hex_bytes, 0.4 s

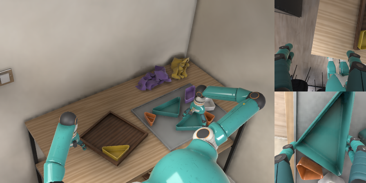R 441 1428 1421, 0 100 -1, -76 1 65, 116, tips 0 -66 147, 12 66 147, -12 67 147. L -211 1259 990, 0 100 0, 70 0 71, 126, tips 0 75 145, 12 -74 147, -12 -74 147. Base. Camera 1469, 5 65 76, 100 -7 0

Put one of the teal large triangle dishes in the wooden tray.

8067FF78180080080033B80080F7F88007F07F98007E47FA800800800800800800000800800800800800800800800800800800800
